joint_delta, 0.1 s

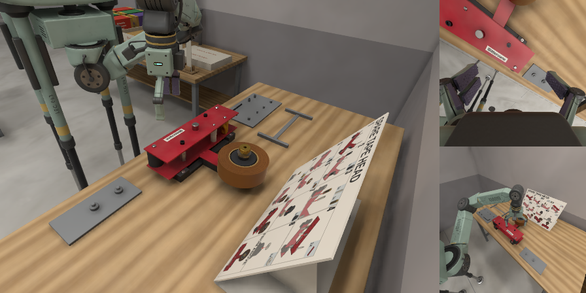R joints -60 115 65 100 59 107 85, 653 20 214, -1 0 -100, 71 -71 0, 120. Torso joints 571. Base. Camera 1139 -275 522, -56 56 -61, 68 73 5

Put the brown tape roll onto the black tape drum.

done
